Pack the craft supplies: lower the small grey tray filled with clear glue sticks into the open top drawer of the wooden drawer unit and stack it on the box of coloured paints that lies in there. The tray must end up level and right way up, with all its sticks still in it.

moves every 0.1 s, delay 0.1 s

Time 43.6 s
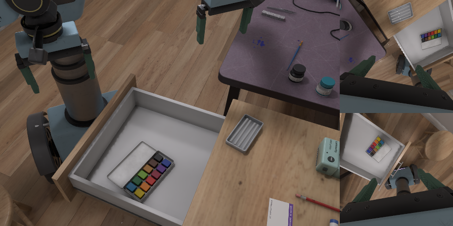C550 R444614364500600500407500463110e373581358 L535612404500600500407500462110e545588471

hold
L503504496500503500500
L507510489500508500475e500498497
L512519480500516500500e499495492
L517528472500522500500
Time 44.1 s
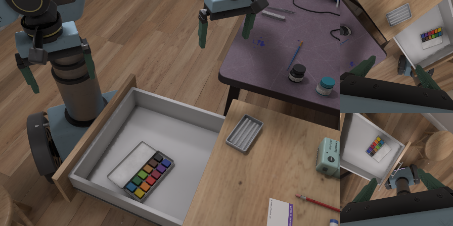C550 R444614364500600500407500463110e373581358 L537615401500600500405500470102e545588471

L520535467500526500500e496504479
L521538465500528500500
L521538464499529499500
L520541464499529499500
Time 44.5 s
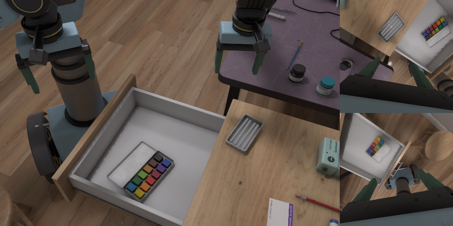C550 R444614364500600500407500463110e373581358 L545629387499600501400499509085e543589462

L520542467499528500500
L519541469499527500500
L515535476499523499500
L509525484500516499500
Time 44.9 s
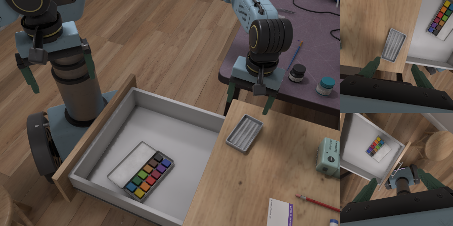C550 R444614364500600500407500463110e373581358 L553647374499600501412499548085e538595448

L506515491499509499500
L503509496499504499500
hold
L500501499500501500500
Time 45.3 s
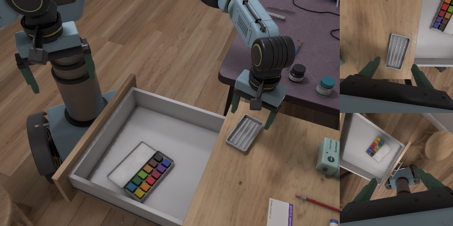C550 R444614364500600500407500463110e373581358 L556652370500600500418500558085e535597442

hold
hold
L500502500
L499510501
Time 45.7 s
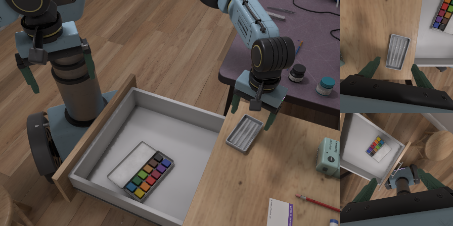C550 R444614364500600500407500463110e373581358 L556653370500600500419500559085e535597442

L498519501
L498524500
L499525499
L500519499
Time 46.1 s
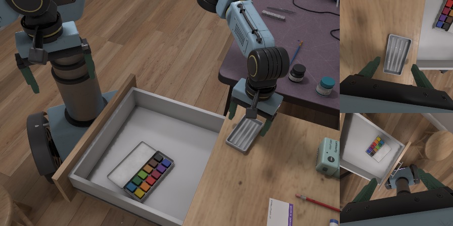C550 R444614364500600500407500463110e373581358 L555661370500600500419500559085e534600442

L500513500
hold
hold
L500500500500500500463
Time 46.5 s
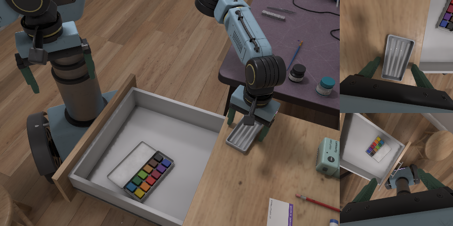C550 R444614364500600500407500463110e373581358 L555665370500600500419500558085e533603441

hold
hold
hold
hold
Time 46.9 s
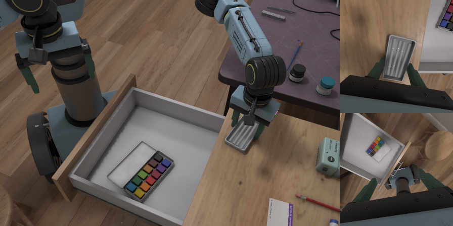C550 R444614364500600500407500463110e373581358 L555665370500600500419500558059e533603441

hold
L500492499
L500485499
L500482500
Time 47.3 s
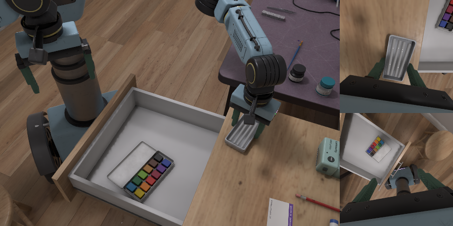C550 R444614364500600500407500463110e373581358 L555663370500600500419500558059e533603441

L500486501
L500491500
L500495500
L500497500
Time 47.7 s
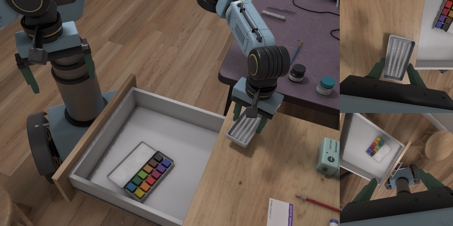C550 R444614364500600500407500463110e373581358 L555658370500600500419500558059e534600442

hold
hold
hold
L492500499e501497501
L483501497
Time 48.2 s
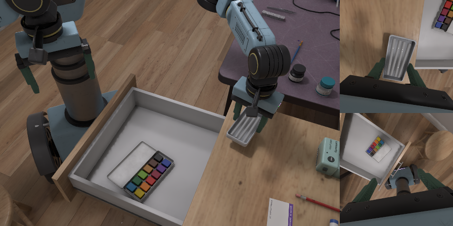C550 R444614364500600500407500463110e373581358 L555658370500600500419500558059e534600442

L471500494500499500500
L460501492500498500500
L453500489500497500500
L450500489500497501500
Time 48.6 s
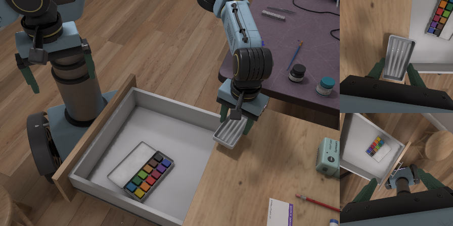C550 R444614364500600500407500463110e373581358 L543658367500600500418500557059e534600442

L449501489500497501500
L450504490
L452510489500498500500e487506484
L454516488500497500500
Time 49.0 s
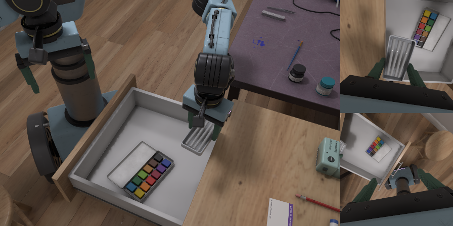C550 R444614364500600500407500463110e373581358 L522659363500600500416500554059e530603437

L456523489500497500500
L460530491500498501500
L466536494500499501500
L470540496
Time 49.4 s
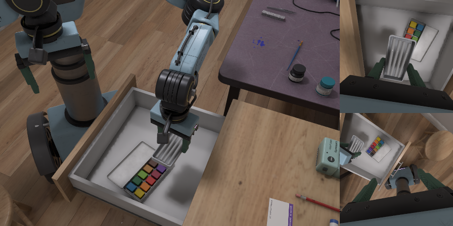C550 R444614364500600500407500463110e373581358 L503668358500600500414499550059e523609430

L473540496
L477535495
L484525495
L490516496
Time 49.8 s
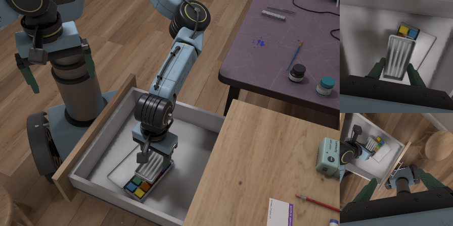C550 R444614364500600500407500463110e373581358 L491685356499600501414499550059e514617426

L494509498
L496504499
hold
L500500500
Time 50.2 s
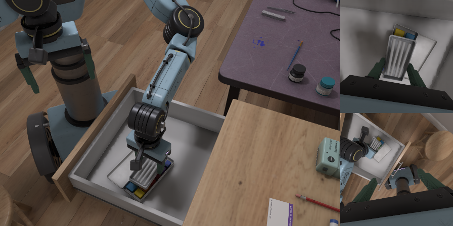C550 R444614364500600500407500463110e373581358 L488689355499600500414499550059e511619425

hold
hold
L500506500
L500512499
L500512499500500499500
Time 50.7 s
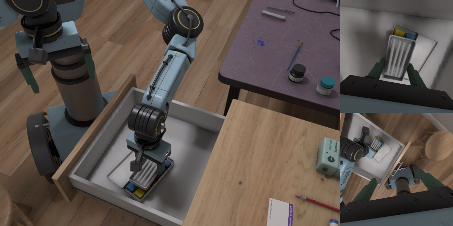C550 R444614364500600500407500463110e373581358 L488691355499600500413499550059e510620425

L500508499
L500506500
L500506500
hold
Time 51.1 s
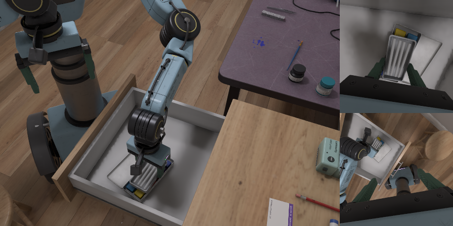C550 R444614364500600500407500463110e373581358 L488695355500600500414500550059e508621425

hold
L500500500
hold
L500500500500500500523
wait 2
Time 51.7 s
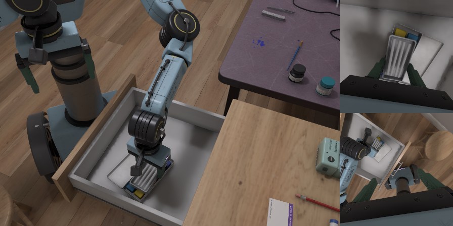C550 R444614364500600500407500463110e373581358 L488695355500600500414500550061e508622425

hold
L500499500
L500491500e505493498
L501480499
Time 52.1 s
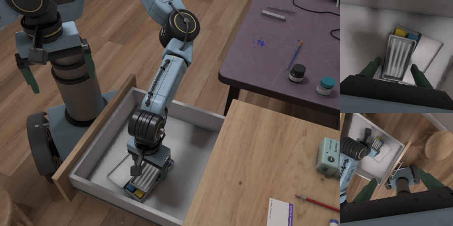C550 R444614364500600500407500463110e373581358 L488695355500600500414500550082e508622425

L502469499
L501460499
L500455499
L498455499
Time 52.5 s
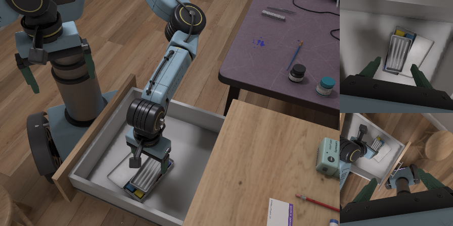C550 R444614364500600500407500463110e373581358 L489683354500600500414500550082e513616424

L498454499
L499455499
L500464500
L500476501
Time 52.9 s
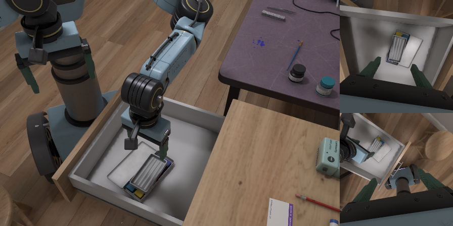C550 R444614364500600500407500463110e373581358 L488663354500600500413500550082e516608424

L500488501
L500496500
hold
hold
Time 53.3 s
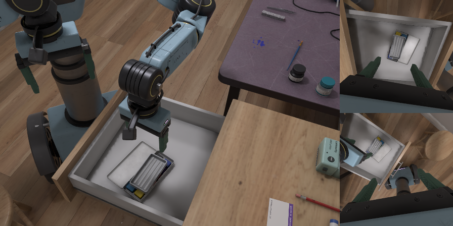C550 R444614364500600500407500463110e373581358 L488657354500600500413500550082e517605423

hold
hold
hold
hold
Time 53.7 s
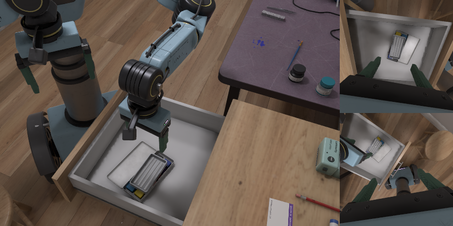C550 R444614364500600500407500463110e373581358 L488657354500600500414500550082e517605423

hold
hold
